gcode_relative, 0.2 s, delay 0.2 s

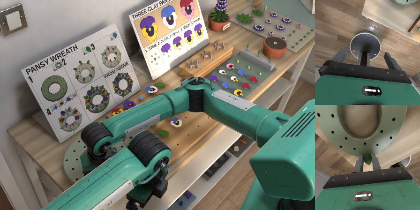R 571 -45 60, 1 0 -100, -63 -78 0, 25. L 359 22 232, -1 0 -100, 0 -100 0, 110. Base. Camera 144 382 1019, 34 -60 -72, -85 -53 4

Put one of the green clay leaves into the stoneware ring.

T1 G91 G1 X0.3 Y0.4 Z-4.6 A0.0 B0.0 C0.0 S0.4
